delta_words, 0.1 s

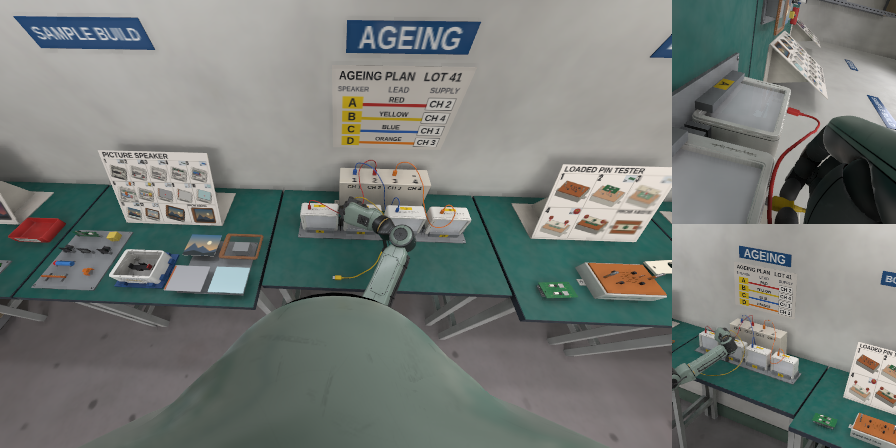R 66 661 563, -5 37 93, -99 -16 1, 0, tips 20 43 127, 24 68 131, 8 54 76, -14 51 67. Base. Camera 1575, 0 81 58, 100 0 0

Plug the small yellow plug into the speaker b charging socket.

R left 1 down 3 near 1 ccw 1 open 1t503510496i502490495m500499501r500499500 B500500500
